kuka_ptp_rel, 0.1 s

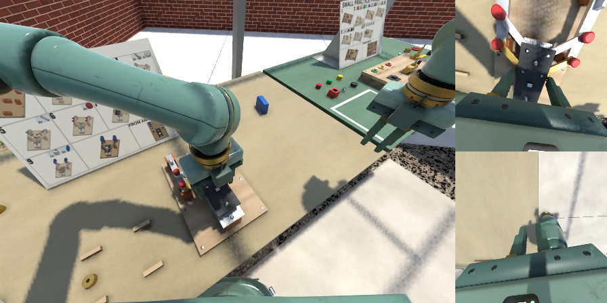R joints 130 72 -106 120 -117 116 -122, 423 -340 151, 0 0 -100, -76 -65 0, 19. L joints 117 16 -102 121 125 -91 159, 361 23 79, 0 0 -100, 50 -86 0, 65. Torso joints 243. Base. Camera 183 -2 431, 62 -1 -78, -2 -100 0

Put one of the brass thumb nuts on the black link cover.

R: PTP_REL {A1 0.19, A2 0.06, A3 0.05, A4 0.07, A5 0.00, A6 0.19, A7 -0.07}
L: PTP_REL {A1 0.85, A2 0.24, A3 0.89, A4 0.13, A5 1.55, A6 -0.83, A7 0.16}
L: GRIP(72.5)
SET_torso({t1 -0.8})
